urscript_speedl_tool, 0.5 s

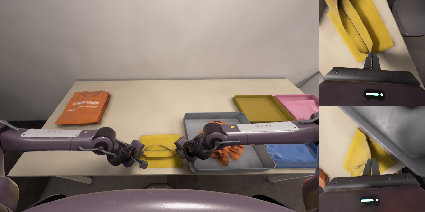R 95 625 210, -26 93 28, 62 38 -69, 3. L -106 624 197, 23 93 30, -55 38 -74, 2. Base. Head 0 50. Camera 695, -1 77 64, 100 1 0

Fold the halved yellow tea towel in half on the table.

speedl(in_tool([-0.008, 0.014, 0.009, -0.06, 0.04, -0.06]), a=5) # right
rq_move(255) # right
speedl(in_tool([0.008, 0.015, 0.008, -0.06, -0.04, 0.06]), a=5) # left
rq_move(255) # left
set_base([0.000, 0.000, 0.000])
set_head([0.00, 0.00])
